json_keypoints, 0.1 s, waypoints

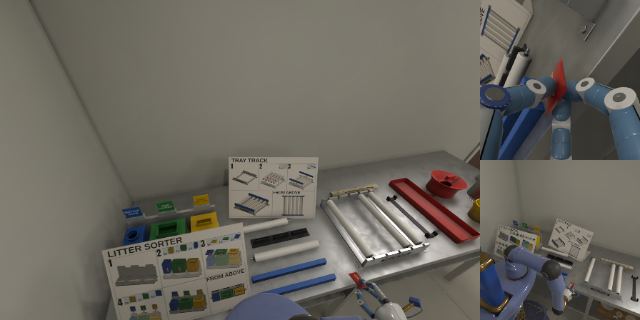R 205 -363 32, 94 -1 -34, -34 1 -94, 3, tips 0 -13 146, 6 5 143, -6 5 143. Base. Camera 24 131 827, 77 -18 -61, -23 -97 0
{"arm": {"points": [91.9, -361.6, 72.4, 208.8, -363.1, 42.8, 201.0, -362.9, 21.2], "thumb": [0.0, -12.9, 145.8], "index": [5.9, 5.1, 143.0], "middle": [-5.8, 5.2, 143.1]}, "base": [0.0, 0.0, 0.000]}

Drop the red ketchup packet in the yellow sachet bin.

{"arm": {"points": [132.7, -358.4, 119.1, 244.0, -336.7, 78.7, 235.9, -338.3, 60.5], "thumb": [0.0, 0.1, 138.8], "index": [-5.1, -2.9, 135.0], "middle": [6.0, -2.9, 135.2]}, "base": [0.0, -0.4, 0.000]}
